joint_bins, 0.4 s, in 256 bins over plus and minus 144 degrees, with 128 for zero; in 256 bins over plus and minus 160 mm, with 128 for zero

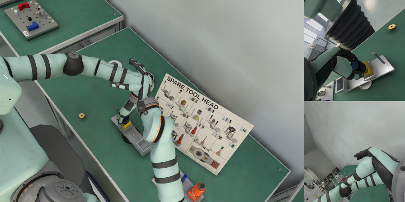R joints 43 56 -16 129 -93 36 -112, 378 -57 517, -31 95 -2, 95 31 9, 81, tips 13 -10 103, 18 89 104, 3 90 105. L joints 75 11 -75 47 148 -117 -81, 431 -2 107, 0 1 -100, 98 19 0, 36, tips 12 -15 105, 20 -64 106, 5 -64 106. Torso joints 326. Base. Camera 92 -428 1080, 42 36 -83, 75 -66 10

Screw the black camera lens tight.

128 128 128 128 128 128 128 255 128 128 128 128 128 128 128 128 128 121 143 130 152 110 163 155 116 128 128 128 128 128 128 128 128 128 128 128 128 128
